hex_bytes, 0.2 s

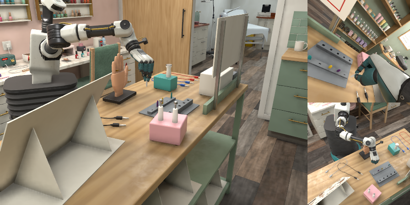R -30 341 1134, 3 99 -15, 74 -13 -67, 0, tips 15 41 124, 18 53 126, 7 44 64, -10 41 57, -21 41 52. Base. Camera 503, 0 38 93, 100 -1 0

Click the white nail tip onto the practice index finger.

83168E62D8087FA7CCFF8800800800800800800800800800800800800800800800800800800
